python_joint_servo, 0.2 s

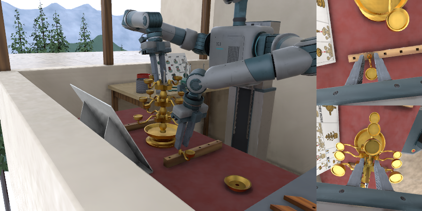R joints 109 28 -98 110 -71 72 -10, 535 -22 279, 0 24 -97, -100 0 0, 28. L joints 90 46 -106 103 -84 62 -36, 597 202 75, 0 -26 -96, -100 0 0, 28. Torso joints 650. Base. Camera 1184 852 463, -57 -78 -26, -81 59 1
right.servo_j([1.905, 0.486, -1.712, 1.921, -1.246, 1.250, -0.179])
right.gripper.move(0.028)
left.servo_j([1.577, 0.799, -1.850, 1.793, -1.471, 1.079, -0.629])
left.gripper.move(0.028)
torso.move(0.650)
base.move(0.000, 0.000, 0.000)

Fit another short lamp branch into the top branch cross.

right.servo_j([1.907, 0.486, -1.712, 1.922, -1.248, 1.251, -0.178])
left.servo_j([1.539, 0.779, -1.858, 1.777, -1.502, 1.049, -0.619])
